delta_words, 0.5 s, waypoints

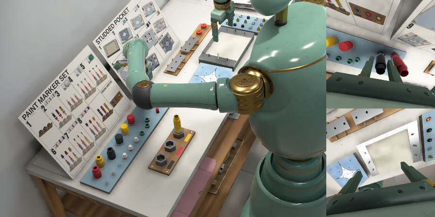R 112 1236 1710, 0 100 0, 58 0 81, 110. L -224 1300 1441, 0 100 -1, 40 1 92, 37. Base. Camera 1379, -8 69 72, 99 11 0

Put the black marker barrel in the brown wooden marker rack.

R right 0 L left 1 tipaway 0 close 37 B500500500
